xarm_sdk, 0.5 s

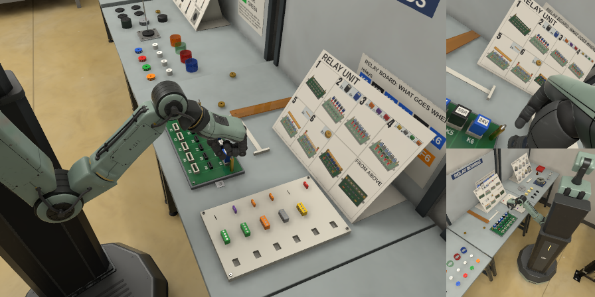R 202 509 108, 3 7 -100, 42 90 8, 5, tips 20 39 149, 21 74 151, 8 52 90, -13 49 80. Base. Camera 718 96 784, -56 43 -71, 61 79 -1
arm.set_servo_cartesian([201.8, 509.4, 107.8, 175.7, -0.3, 155.2])
arm.set_gripper_position(38)
arm.move_thumb(19.6, 38.8, 148.6)
arm.move_index(21.0, 73.8, 150.6)
arm.move_middle(8.1, 52.3, 89.5)
arm.move_ring(-13.3, 48.7, 79.5)
base.move(0.0, 0.0, 0.0)

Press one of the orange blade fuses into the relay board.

arm.set_servo_cartesian([311.9, 498.9, 96.7, 176.7, 0.2, 155.8])
arm.move_thumb(19.6, 38.9, 148.7)
arm.move_index(21.2, 73.8, 150.4)
arm.move_middle(8.1, 52.4, 89.4)
arm.move_ring(-13.3, 48.4, 79.2)
